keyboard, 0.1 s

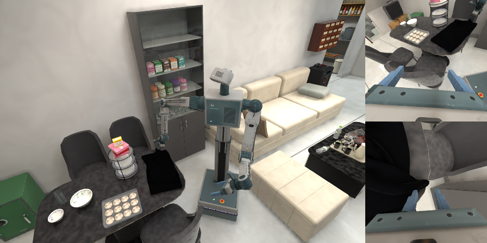R -373 1350 1569, -45 84 31, -26 -46 85, 41. L 140 1063 775, -79 56 23, 45 29 85, 110. Camera 2162, -4 55 83, 100 8 0

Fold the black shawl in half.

R> a2 r1 i2 q2 l1 z6
